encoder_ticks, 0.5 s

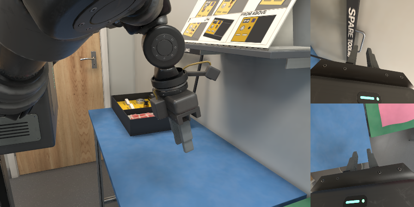R joints 147 61 -124 140 -78 15 -16, 398 -378 213, 26 0 -97, 0 -100 0, 28. L joints 123 57 -104 99 -37 -14 31, 710 342 413, 92 -25 -30, 31 0 95, 26. Torso joints 644. Base. Camera 183 -763 434, 35 89 -30, 93 -36 1
3717,2745,640,3635,1160,2220,1866,28,3449,2691,868,3174,1628,1885,2401,26,644,0,0,2048

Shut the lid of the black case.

3717,2745,640,3635,1160,2220,1866,28,3397,2634,871,3085,1673,1895,2370,26,644,0,0,2048
